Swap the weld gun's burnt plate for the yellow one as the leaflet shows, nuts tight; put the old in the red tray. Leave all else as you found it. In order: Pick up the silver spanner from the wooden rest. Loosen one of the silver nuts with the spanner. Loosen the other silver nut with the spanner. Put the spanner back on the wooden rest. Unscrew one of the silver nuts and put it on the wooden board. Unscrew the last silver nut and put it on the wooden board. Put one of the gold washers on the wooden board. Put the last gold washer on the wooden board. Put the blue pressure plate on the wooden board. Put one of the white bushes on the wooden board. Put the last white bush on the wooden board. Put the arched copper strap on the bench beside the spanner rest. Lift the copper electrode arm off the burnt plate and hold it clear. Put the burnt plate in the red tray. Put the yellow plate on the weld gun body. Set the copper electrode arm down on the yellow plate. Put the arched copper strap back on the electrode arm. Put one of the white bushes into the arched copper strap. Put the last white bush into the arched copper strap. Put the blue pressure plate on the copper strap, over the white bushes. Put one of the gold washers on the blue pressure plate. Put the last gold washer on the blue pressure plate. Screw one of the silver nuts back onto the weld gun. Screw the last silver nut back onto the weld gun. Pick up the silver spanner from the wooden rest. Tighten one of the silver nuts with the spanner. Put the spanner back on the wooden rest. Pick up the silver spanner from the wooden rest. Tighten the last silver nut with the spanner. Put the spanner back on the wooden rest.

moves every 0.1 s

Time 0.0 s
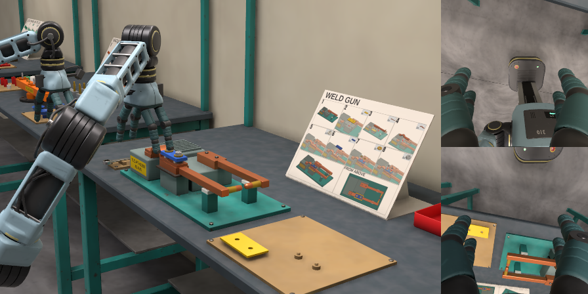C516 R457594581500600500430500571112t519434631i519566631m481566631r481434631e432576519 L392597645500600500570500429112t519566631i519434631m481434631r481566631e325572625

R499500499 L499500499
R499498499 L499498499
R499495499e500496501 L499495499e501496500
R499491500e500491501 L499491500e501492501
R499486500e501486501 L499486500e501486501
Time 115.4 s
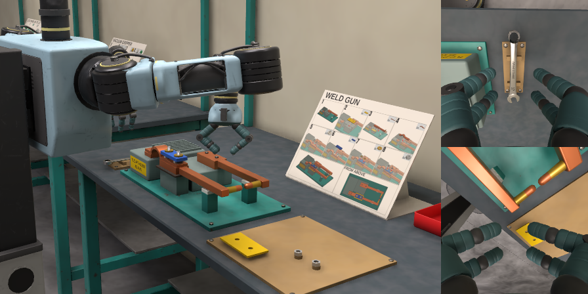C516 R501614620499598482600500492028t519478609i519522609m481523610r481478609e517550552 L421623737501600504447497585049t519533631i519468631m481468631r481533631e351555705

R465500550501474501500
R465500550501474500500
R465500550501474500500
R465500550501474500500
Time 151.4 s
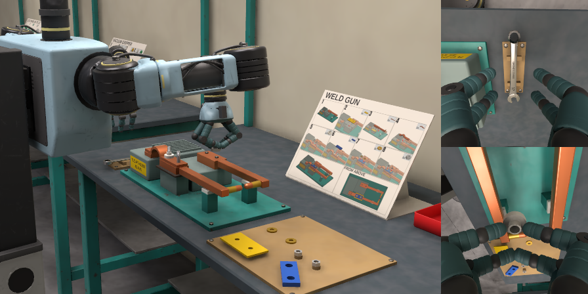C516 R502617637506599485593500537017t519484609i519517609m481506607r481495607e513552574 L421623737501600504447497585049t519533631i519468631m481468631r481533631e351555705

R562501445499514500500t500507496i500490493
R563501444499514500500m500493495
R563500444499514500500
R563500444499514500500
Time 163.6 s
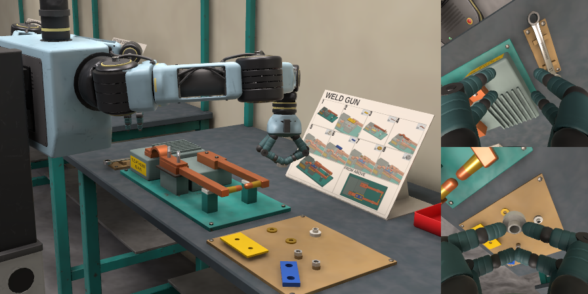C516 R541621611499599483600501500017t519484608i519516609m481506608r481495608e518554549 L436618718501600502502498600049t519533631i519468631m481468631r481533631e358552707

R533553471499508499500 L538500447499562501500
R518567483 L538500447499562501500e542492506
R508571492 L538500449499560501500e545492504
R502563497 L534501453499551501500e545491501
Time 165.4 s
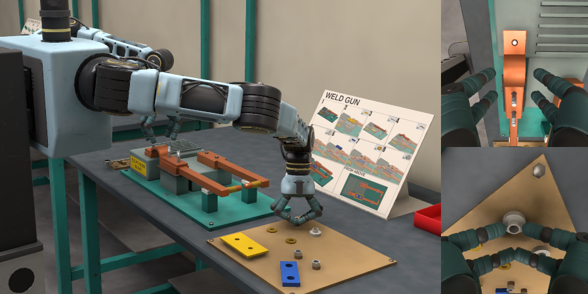C516 R548656605499598482600500495017t519483609i519516609m481506608r481494608e517569552 L457620689500600500585500553049t519533631i519468631m481468631r481533631e385549709

hold
hold
hold
Rt500501499i500497498m500498499r500502499 L499509499
Rt500499500i500499500m500499500r500499500 L498519499
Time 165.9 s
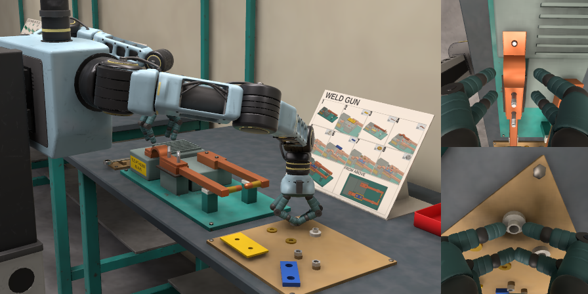C516 R548656605499598482600500495017t519483609i519516609m481506608r481494608e517569552 L457621689500600500585500553049t519533631i519468631m481468631r481533631e384549709

Rt500498500i500502500m500502500r500498500 L498524499
Rt500496500i500505500m500504500r500496500 L498523499t500495500i500505500m500505500r500495500
Rt500492501i500510501m500516500r500485500 L499516499
Rt500495500i500507500m500516500r500484500 L499508499m500505500r500495500
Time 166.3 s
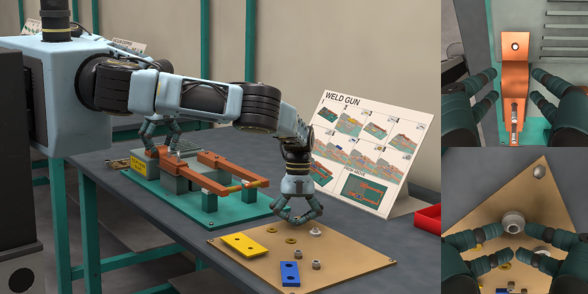C516 R548656605499598482600500495025t519479609i519520609m481511609r481489609e517569552 L457628689499600500585500553043t519529631i519470631m481470631r481530631e386552709

Rt500497500i500504500 Lt500496500i500505500m500505500r500495500
Lt500496500i500504500m500505500r500495500
Lt500496500i500505500m500505500r500495500
Rr500499500 Lt500496500i500504500m500505500r500495500
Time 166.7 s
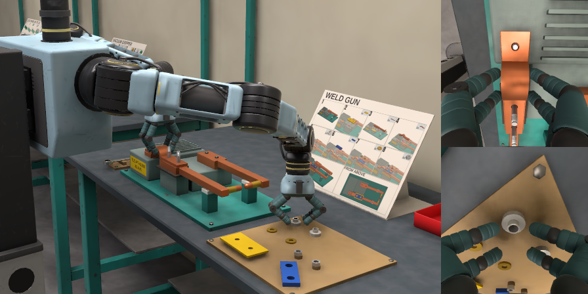C516 R548656605499598482600500495032t519476609i519524609m481523609r481476609e517569552 L457629689500600500585500553034t519525631i519475631m481475631r481525631e386552709

Lt500501500i500504500m500501500r500500499
Lt500493498i500512497m500513496r500487496
Lt500484495i500525491m500526490r500474490
R499497500 Lt500476491i500534484m500535483r500464483
R499488500
R497476497501502500500e502486492
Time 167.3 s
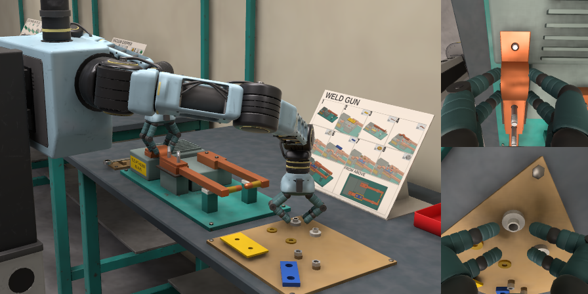C516 R548654605499598483600500495032t519476609i519524609m481524609r481476609e517569552 L457629689500600500585500553030t519523630i519477631m481477631r481523631e386552709

R489466484503514500500
R479459469505528499500 Li500533484
R470456456507541498500 L499495499
R465454449508547498500 L499490499
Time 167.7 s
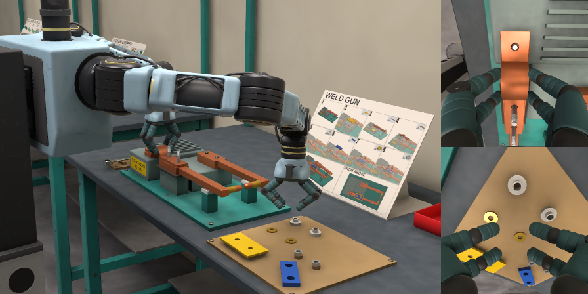C516 R541641596497599490593499464032t519476609i519524609m481524609r481476609e517562537 L457629689499600500585500553030t519523630i519477631m481477631r481523631e386552709

R463453447508549497500 L499480499
R463454449507548497500 L499471499
R468461457505541497500 L499465499
R475470466503532497500 L497463502
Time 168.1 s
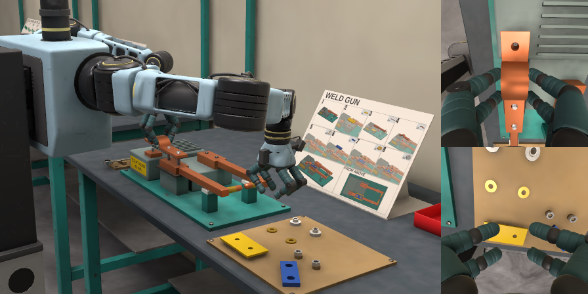C516 R530627581499600500564500423032t519476609i519524609m481524609r481476609e507558511 L456620689500600501585500553030t519523630i519477631m481477631r481523631e384549709

R485482480501520499500 L492468518500504499500
R492491490 L485476536499510499500
L477485554499521500500
L472492565499531500500e467503500
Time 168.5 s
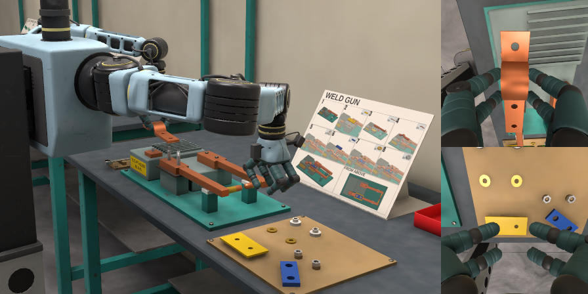C516 R528624577500600500554500416032t519476609i519524609m481524609r481476609e502558505 L452613701500600500591500540030t519523630i519477631m481477631r481523631e377548709

R498499499500501500500 L468496570499539500500
L467498572500542500500
L467498572500543500500
R500500499500500500500 L468498572500543500500
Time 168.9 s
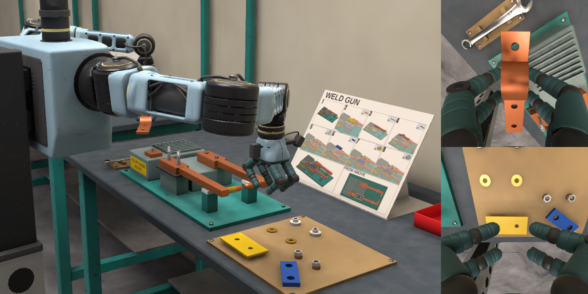C516 R527623577500600500553500415032t519476609i519524609m481524609r481476609e502558505 L442612725500600499600500494030t519523630i519477631m481477631r481523631e368550709

L468498572500544500500
L468499572500544500500
L468499572500544500500e510502502
L468501571500543501500e519500502
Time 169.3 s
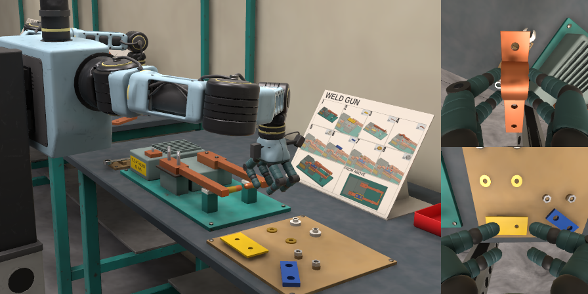C516 R528624577500600500553500415032t519476609i519524609m481524609r481476609e502558505 L432613749499600498585499447030t519523630i519477631m481477631r481523631e367552709

L470511567500541501500
L473526561501537501500
L480545545501528501500
L487560529502518501500
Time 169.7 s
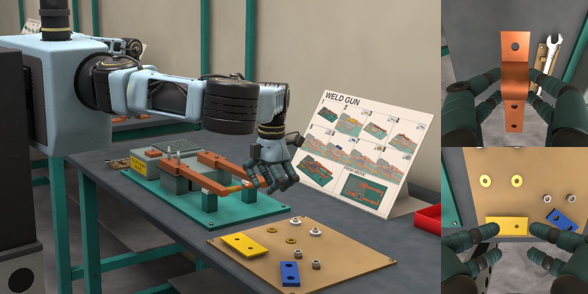C516 R528624577500600500553500415032t519476609i519524609m481524609r481476609e502558505 L424623768498600497558499418030t519523630i519477631m481477631r481523631e377555710

L493568514502510501500
L496568505
L498557500
L499543498
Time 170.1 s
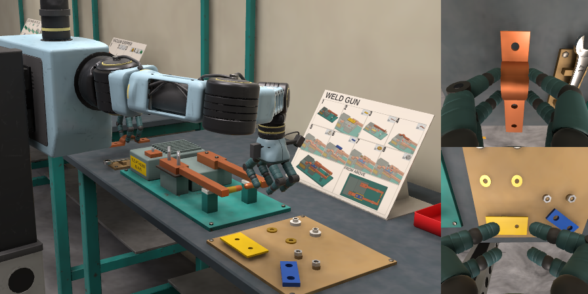C516 R527624577500600500553500415032t519476609i519524609m481524609r481476609e502558505 L423644771498600498553499415030t519523630i519477631m481477631r481523631e386566709

L500530498
L500523497t500484495i500526489m500526489r500474490
L500514497t500494498i500509497m500509497r500491497
Lt500501500i500499500m500499500r500501500
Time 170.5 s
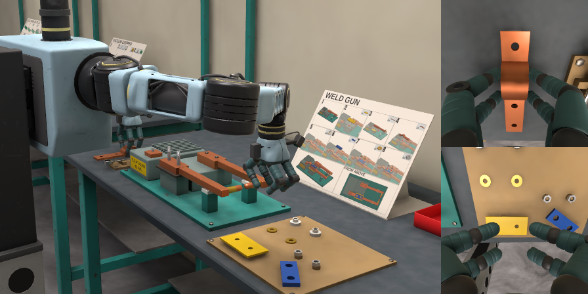C516 R528624577500600500553500415032t519476609i519524609m481524609r481476609e502558505 L423652771498600499553500415031t519524630i519476631m481476631r481524631e391573706

Lt500503500i500497500m500497500r500503500
Lt500505500i500495500m500495500r500505500
L499499498t500509501i500491500m500491500r500509500
Lt500507501r500507500
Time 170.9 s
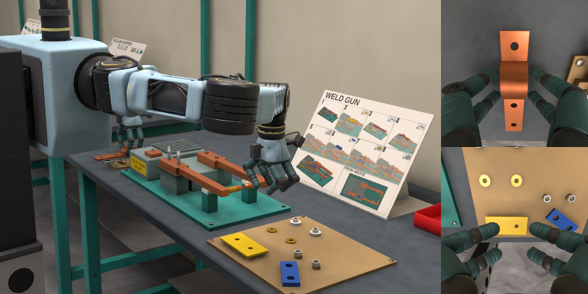C516 R528624577500600500553500415032t519476609i519524609m481524609r481476609e502558505 L423652771497600499553500415045t519531631i519470631m481470631r481530631e392573706

Li500495500m500495500
Lt500501500
hold
hold
R499499499
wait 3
L499499498
R499500498 L499499497
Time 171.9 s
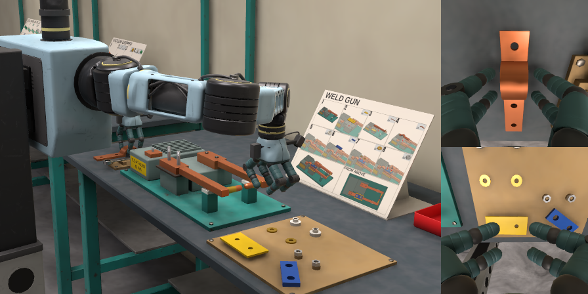C516 R528624577500600500553500415032t519476609i519524609m481524609r481476609e502558505 L423652771497600499553500415050t519533631i519467631m481467631r481533631e392573706

hold
hold
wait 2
Rt500497503i500503503m500503503r500497503
Rt500482512i500519513m500519513r500481513
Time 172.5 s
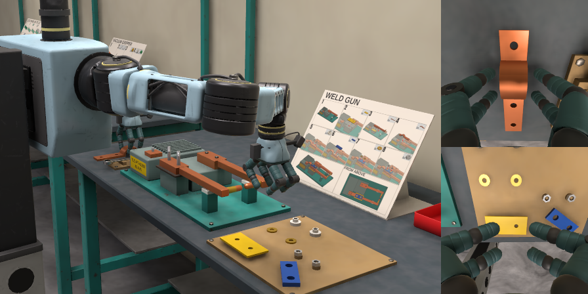C516 R527624577500600500553500415033t519476610i519524610m481524609r481476609e502558505 L423652771497600499553500415050t519533631i519467631m481467631r481533631e391573706

Rt500462515i500546515m500546515r500454515
Rt500445506i500558506m500558506r500442506
Rt500447492i500554492m500554492r500446492
Rm500534488
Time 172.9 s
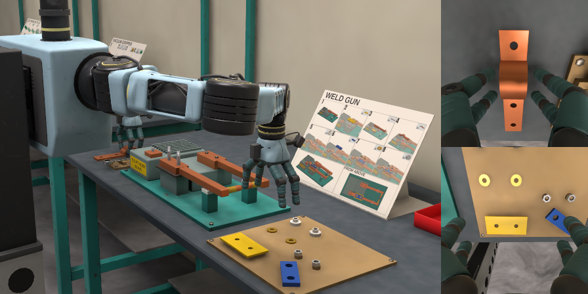C516 R527624577500600500553500415112t519421622i519578623m481577623r481423623e502558505 L423652771497600499553500415050t519533631i519467631m481467631r481533631e391573706

Rm500518490r500483490
hold
Rt500499499
Rt500513508i500487508m500487508r500513508 L499496498
